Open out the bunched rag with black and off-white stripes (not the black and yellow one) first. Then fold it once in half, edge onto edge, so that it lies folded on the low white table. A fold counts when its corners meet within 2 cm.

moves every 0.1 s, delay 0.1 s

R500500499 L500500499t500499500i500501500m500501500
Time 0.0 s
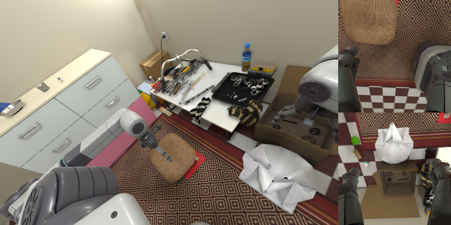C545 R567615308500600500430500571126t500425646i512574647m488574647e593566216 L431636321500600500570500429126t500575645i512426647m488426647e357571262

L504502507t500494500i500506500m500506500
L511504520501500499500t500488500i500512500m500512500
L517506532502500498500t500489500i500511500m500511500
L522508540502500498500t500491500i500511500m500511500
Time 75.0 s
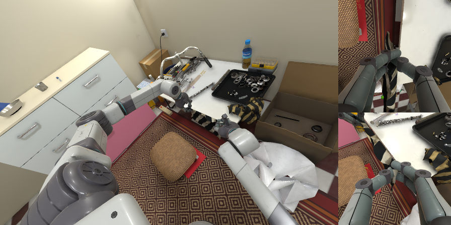C545 R509657352478557579596500527000t500496645i512502647m488506645e539618212 L472657390518597518569474568000t500501644i512503644m488497648e392574322

hold
hold
hold
hold
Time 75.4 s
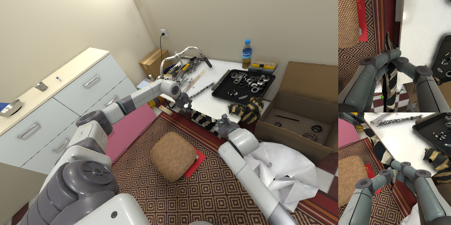C545 R509657352478557579596500527000t500496645i512502647m488506645e539618212 L472657390518597518569474568000t500501644i512503644m488497648e392574322

hold
hold
hold
hold
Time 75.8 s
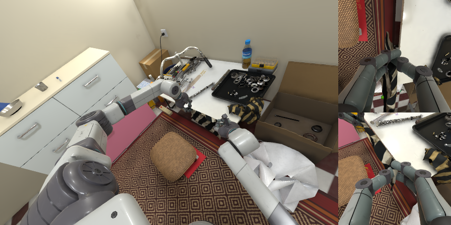C545 R509657352478557579596500527000t500496645i512502647m488506645e539618212 L472657390518597518569474568000t500501644i512503644m488497648e392574322

hold
hold
hold
hold
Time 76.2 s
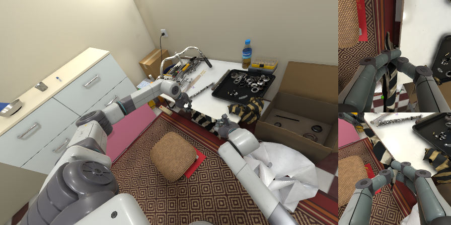C545 R509657352478557579596500527000t500496645i512502647m488506645e539618212 L472657390518597518569474568000t500501644i512503644m488497648e392574322

hold
hold
hold
hold
hold
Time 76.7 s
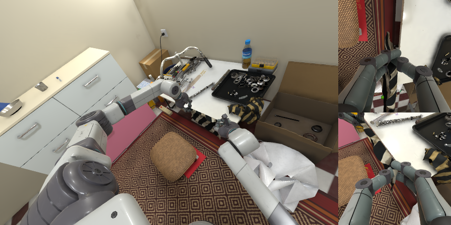C545 R509657352478557579596500527000t500496645i512502647m488506645e539618212 L472657390518597518569474568000t500501644i512503644m488497648e392574322

hold
hold
hold
hold
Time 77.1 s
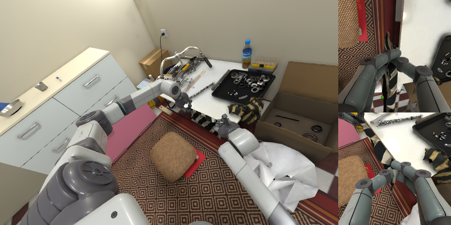C545 R509657352478557579596500527000t500496645i512502647m488506645e539618212 L472657390518597518569474568000t500501644i512503644m488497648e392574322

hold
hold
hold
hold
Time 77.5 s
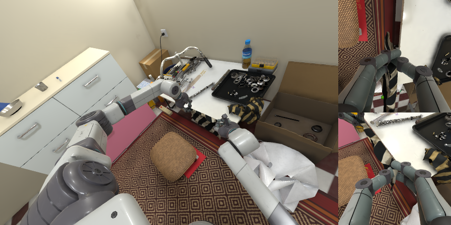C545 R509657352478557579596500527000t500496645i512502647m488506645e539618212 L472657390518597518569474568000t500501644i512503644m488497648e392574322

hold
hold
hold
hold
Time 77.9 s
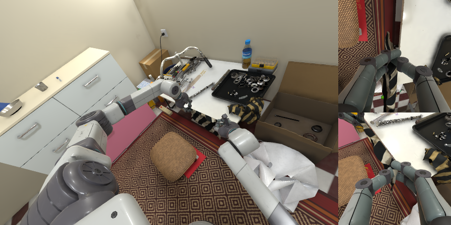C545 R509657352478557579596500527000t500496645i512502647m488506645e539618212 L472657390518597518569474568000t500501644i512503644m488497648e392574322

hold
hold
hold
hold
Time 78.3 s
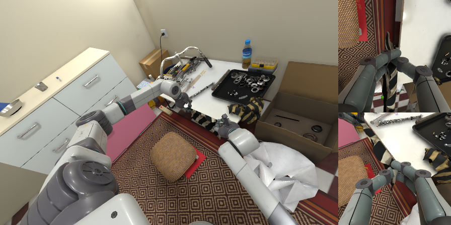C545 R509657352478557579596500527000t500496645i512502647m488506645e539618212 L472657390518597518569474568000t500501644i512503644m488497648e392574322

hold
hold
hold
hold
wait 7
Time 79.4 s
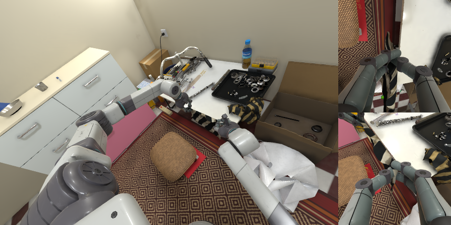C545 R509657352478557579596500527000t500496645i512502647m488506645e539618212 L472657390518597518569474568000t500501644i512503644m488497648e392574322

hold
hold
hold
hold
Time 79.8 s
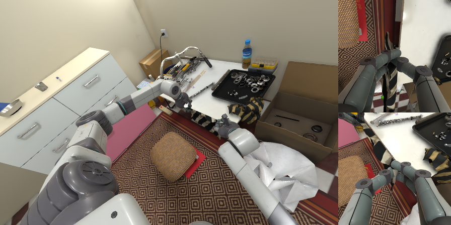C545 R509657352478557579596500527000t500496645i512502647m488506645e539618212 L472657390518597518569474568000t500501644i512503644m488497648e392574322

hold
hold
hold
hold
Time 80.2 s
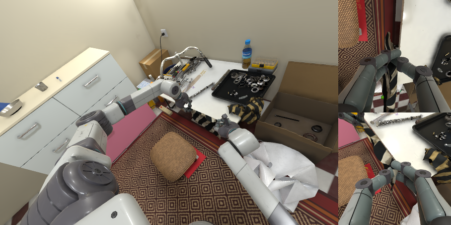C545 R509657352478557579596500527000t500496645i512502647m488506645e539618212 L472657390518597518569474568000t500501644i512503644m488497648e392574322

hold
hold
hold
hold
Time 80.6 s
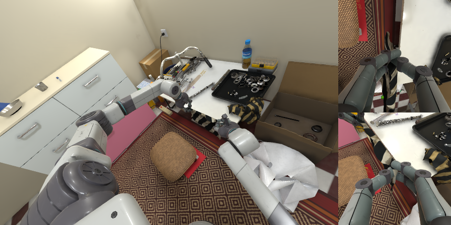C545 R509657352478557579596500527000t500496645i512502647m488506645e539618212 L472657390518597518569474568000t500501644i512503644m488497648e392574322

hold
hold
hold
hold
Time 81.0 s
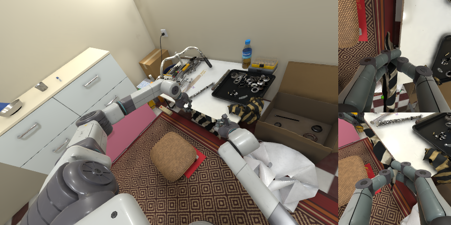C545 R509657352478557579596500527000t500496645i512502647m488506645e539618212 L472657390518597518569474568000t500501644i512503644m488497648e392574322

hold
hold
hold
hold
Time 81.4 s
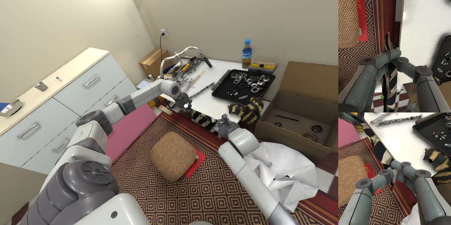C545 R509657352478557579596500527000t500496645i512502647m488506645e539618212 L472657390518597518569474568000t500501644i512503644m488497648e392574322

hold
hold
hold
hold
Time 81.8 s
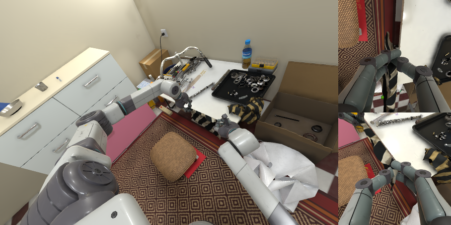C545 R509657352478557579596500527000t500496645i512502647m488506645e539618212 L472657390518597518569474568000t500501644i512503644m488497648e392574322

hold
hold
hold
hold
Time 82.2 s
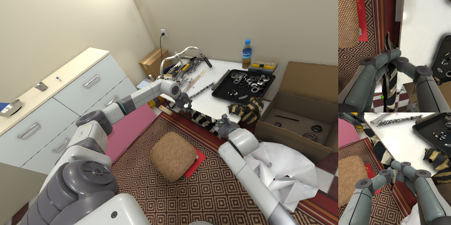C545 R509657352478557579596500527000t500496645i512502647m488506645e539618212 L472657390518597518569474568000t500501644i512503644m488497648e392574322

hold
hold
hold
hold
hold
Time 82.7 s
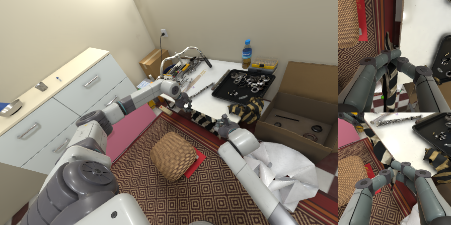C545 R509657352478557579596500527000t500496645i512502647m488506645e539618212 L472657390518597518569474568000t500501644i512503644m488497648e392574322

hold
hold
hold
hold
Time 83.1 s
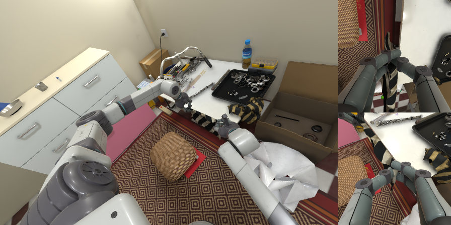C545 R509657352478557579596500527000t500496645i512502647m488506645e539618212 L472657390518597518569474568000t500501644i512503644m488497648e392574322

hold
hold
hold
hold
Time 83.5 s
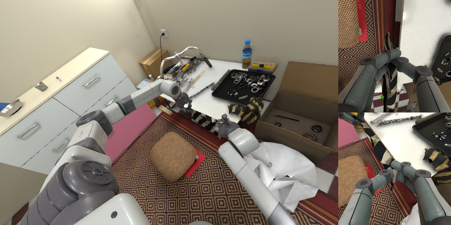C545 R509657352478557579596500527000t500496645i512502647m488506645e539618212 L472657390518597518569474568000t500501644i512503644m488497648e392574322

hold
hold
hold
hold
